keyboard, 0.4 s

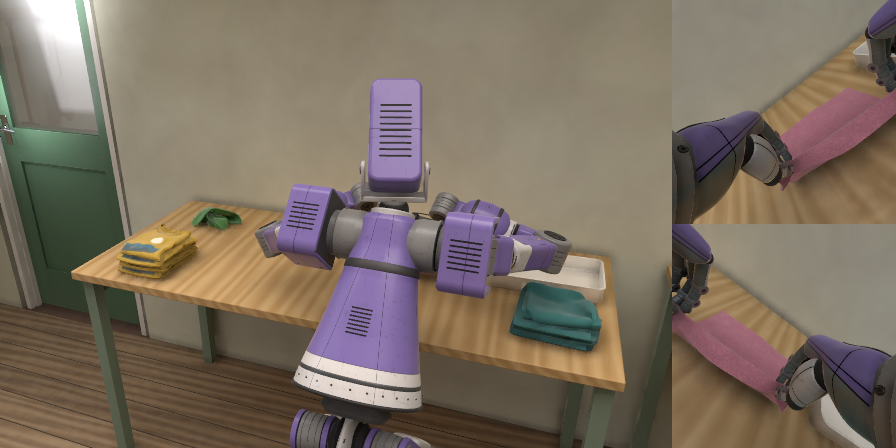R 313 778 1573, 2 100 3, 34 -3 94, 0, tips 16 41 122, 21 57 125, 4 55 124, -12 52 122. L 135 779 1655, 2 100 3, -43 3 -90, 0, tips 17 -41 123, 20 -57 125, 4 -54 125, -13 -51 122. Base. Camera 879, -1 39 92, 100 1 0

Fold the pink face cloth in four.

R> d16 f3 w33 k6 j2 L> d15 f2 w34 k6 j3
